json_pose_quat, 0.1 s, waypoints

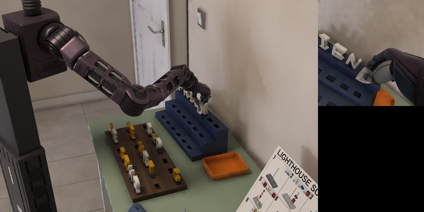R 553 -331 210, 9 12 -99, 95 -30 5, 8, tips 14 29 105, 21 49 106, 6 50 104, -9 36 47, -18 35 43. Base. Camera -541 -1447 1063, 54 69 -48, 77 -64 -4
{"arm": {"position": [0.553, -0.331, 0.210], "rotation": [0.021, -0.802, -0.593, -0.071], "gripper": 0.008, "thumb": [0.014, 0.029, 0.105], "index": [0.021, 0.049, 0.106], "middle": [0.006, 0.050, 0.104], "ring": [-0.009, 0.036, 0.047], "little": [-0.018, 0.035, 0.043]}, "base": [0.000, 0.000, 0.000]}

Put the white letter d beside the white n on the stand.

{"arm": {"position": [0.568, -0.337, 0.209], "rotation": [0.017, -0.821, -0.566, -0.073], "gripper": 0.000, "thumb": [0.018, 0.051, 0.095], "index": [0.018, 0.037, 0.101], "middle": [0.005, 0.041, 0.100], "ring": [-0.009, 0.037, 0.047], "little": [-0.018, 0.034, 0.044]}, "base": [-0.001, 0.000, 0.000]}
